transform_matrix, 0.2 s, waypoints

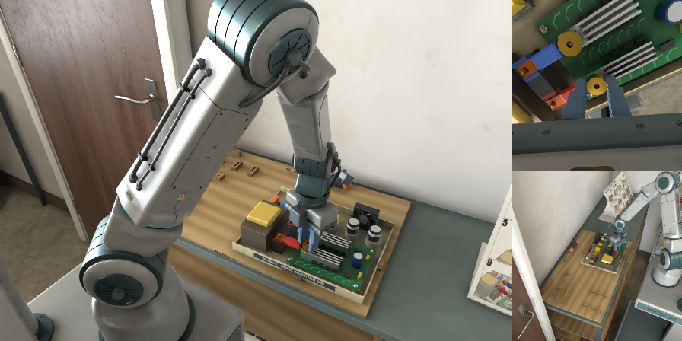R 407 -133 74, 0 0 -100, -36 -93 0, 23. Base. Camera -158 -391 702, 67 47 -57, 56 -83 -2
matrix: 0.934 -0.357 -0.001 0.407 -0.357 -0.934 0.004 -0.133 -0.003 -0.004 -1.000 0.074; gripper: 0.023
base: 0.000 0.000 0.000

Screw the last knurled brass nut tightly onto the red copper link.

matrix: 0.934 -0.357 -0.003 0.407 -0.357 -0.934 0.000 -0.133 -0.003 0.002 -1.000 0.074; gripper: 0.018
